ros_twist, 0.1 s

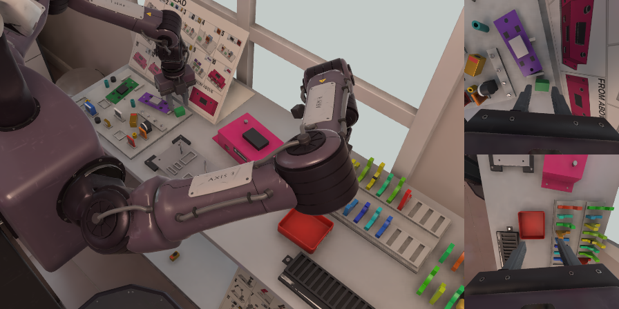R 525 -310 203, 0 1 -100, 99 13 0, 60. L 543 220 54, 0 0 -100, 95 -32 0, 38. Base. Camera -73 -594 1038, 46 44 -77, 69 -73 0

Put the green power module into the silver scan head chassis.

right_twist: {linear: {x: 0.000, y: 0.000, z: 0.000}, angular: {x: 0.00, y: 0.00, z: 0.00}}
right_gripper: {position: 0.060}
left_twist: {linear: {x: 0.006, y: -0.002, z: -0.030}, angular: {x: 0.00, y: 0.00, z: 0.00}}
left_gripper: {position: 0.038}
cmd_vel: {linear: {x: 0.000, y: 0.000}, angular: {z: 0.00}}
